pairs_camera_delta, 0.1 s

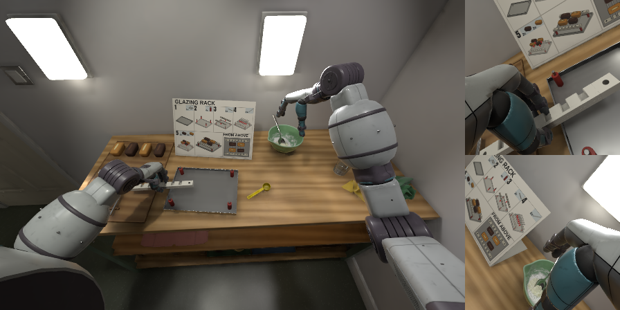R 239 -134 733, 0 68 73, -43 -66 62, 119, tips 21 -14 152, 30 130 154, 6 130 155. L -311 133 781, 6 68 73, 3 73 -69, 18, tips 21 -39 153, 33 -78 154, 10 -78 154. Base. Camera 726, 0 -68 -73

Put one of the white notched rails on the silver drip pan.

R: position x=+0 y=+0 z=+0 thumb thumb_x=+0 thumb_y=+0 thumb_z=+0 index index_x=+0 index_y=+0 index_z=+0 middle middle_x=+0 middle_y=+0 middle_z=+0 | L: position x=+0 y=-16 z=-17 rotation rx=+0.0 ry=+0.6 rz=+3.2 grip=-15 thumb thumb_x=+2 thumb_y=-21 thumb_z=-7 index index_x=-2 index_y=+12 index_z=-4 middle middle_x=-1 middle_y=+12 middle_z=-5 | base forward=+0 left=+0 turn_left=+0.0
